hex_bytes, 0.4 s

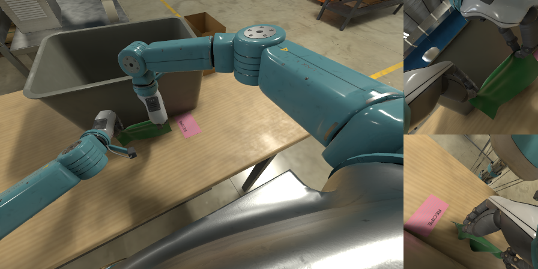R -142 449 380, -14 90 42, 27 44 -86, 0, tips 16 37 125, 23 52 125, 5 51 126. L -279 446 338, -13 89 43, 20 45 -87, 0, tips 12 -41 124, 21 -46 124, 4 -51 125. Head -27 55. Camera 565, 0 82 57, 100 0 0

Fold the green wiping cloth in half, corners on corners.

82A7A682A84A7BA746FFF80080080080080080080080080081681A80583E7B7754FFF8077F37F97FB80D7FB800800800800800
